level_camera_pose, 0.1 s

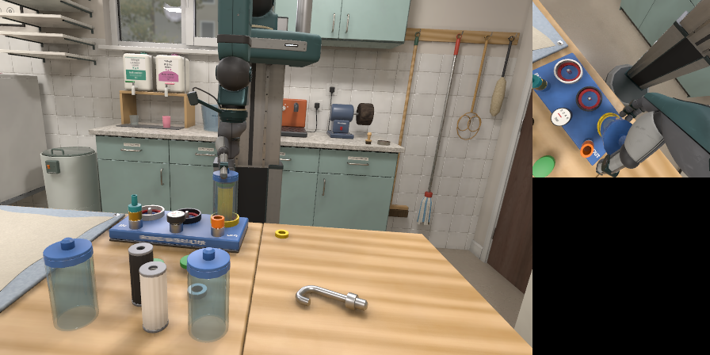R -84 200 686, 5 80 -60, -6 60 79, 82, tips 15 -2 124, 21 95 125, 4 95 125. Base. Camera 325, 1 26 96, 100 -5 0
R479550421505580440494560579082t500500500i500500500m500500500 B500500500

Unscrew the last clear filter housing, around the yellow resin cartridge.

R479550421505580440493560579079t500503500i500497500m500497500
